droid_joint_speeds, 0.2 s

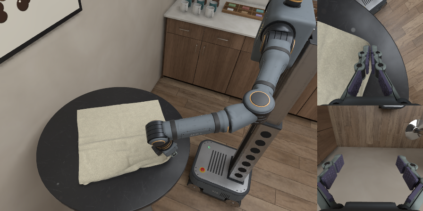R joints 3 144 112 142 -75 13, 403 -336 1417, 0 0 -100, 0 100 0, 106. L joints -5 78 61 95 -100 27, 316 604 1128, -19 -37 -91, -83 55 -5, 2. Torso joints 942. Camera 223 1088 1908, 22 -65 -73, -93 -38 5

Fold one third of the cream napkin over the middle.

[0.00, 0.00, 0.00, 0.00, 0.00, 0.00, 0.00, 0.06, 0.02, -0.64, 0.34, -0.15, -0.49, 1.00, 0.000]
